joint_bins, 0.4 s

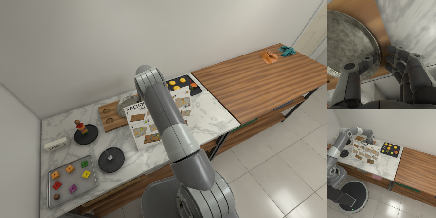R joints -11 68 -16 62 7 61 81, 766 49 45, 2 6 -100, -29 -95 -6, 23, tips 0 -23 176, 30 23 179, 0 24 179, -30 23 179. Torso joints 880. Base. Camera 14 135 904, 61 -18 -77, -28 -96 0

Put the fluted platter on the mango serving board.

106 127 107 138 130 135 183 35 128 128 128 128 128 128 128 125 127 128 126 128 128 128 128 128
